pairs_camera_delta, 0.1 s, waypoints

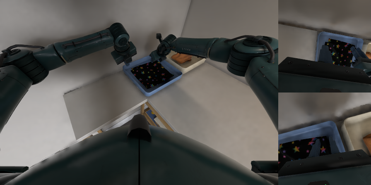R 104 -220 702, -18 6 98, 87 -46 19, 30. L -67 -163 588, 3 23 97, 84 -53 9, 0. Base. Head 0 52. Camera 1249, 0 -62 -78

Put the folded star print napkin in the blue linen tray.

R: position x=-1 y=+4 z=+6 rotation rx=-0.1 ry=+0.0 rz=+0.2 grip=+1 | L: position x=+0 y=+0 z=+0 rotation rx=+0.5 ry=+0.0 rz=+0.0 | base forward=+0 left=+0 turn_left=+0.0 | head pan=+0.1 tilt=-0.1
